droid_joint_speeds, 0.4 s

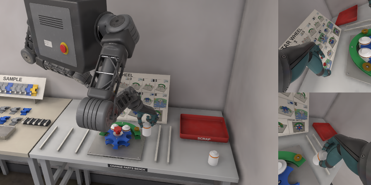R joints -57 17 -14 135 -38 -58 69, 198 -252 136, 0 0 -100, 85 -52 0, 38, tips 15 19 124, 23 71 125, 6 72 125, -10 42 56. L joints 5 49 -79 131 -22 -68 70, 219 81 141, 0 0 -100, -94 35 0, 34, tips 15 -13 125, 15 -81 126, 6 -44 74, -10 -40 66. Torso joints 638. Base. Camera -622 -822 860, 70 53 -48, 60 -80 0

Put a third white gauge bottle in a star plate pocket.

[-0.03, -0.13, -0.50, -0.16, -0.62, -0.10, 0.35, 0.76, 0.000, 0.000, 0.000, 0.000, 0.000, 0.000, 0.000, 0.000, 0.000, 0.000, 0.000, 0.000, 0.00, 0.00, 0.00, 0.00, 0.00, 0.00, 0.00, 0.65, 0.000, 0.000, 0.000, 0.000, 0.000, 0.000, 0.000, 0.000, 0.000, 0.000, 0.000, 0.000, 0.000, 0.000, 0.000, 0.000]
